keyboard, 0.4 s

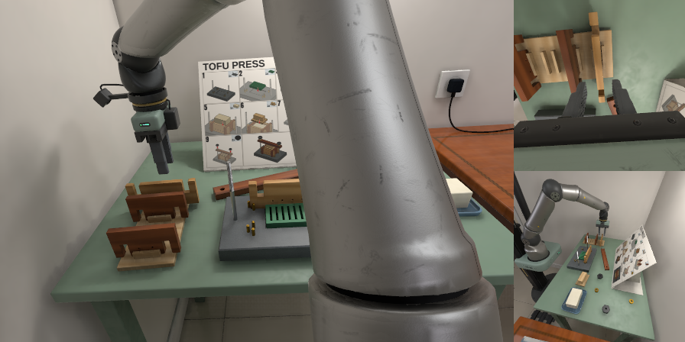R -209 280 537, 0 100 0, -5 0 100, 36. Base. Camera 1156, -3 50 87, 100 6 0

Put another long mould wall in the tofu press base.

> a10 f44
